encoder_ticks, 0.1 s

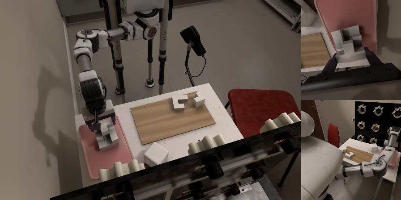R joints 70 103 -81 71 -80 102 -2, 742 -335 146, 0 0 -100, 8 -100 0, 78. Torso joints 479. Base. Camera 1216 -295 902, -57 19 -80, 30 95 1
2848,3223,1122,2855,1138,3213,2029,78,479,0,0,2048

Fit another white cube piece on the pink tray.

2846,3219,1118,2855,1134,3208,2029,67,479,0,0,2048
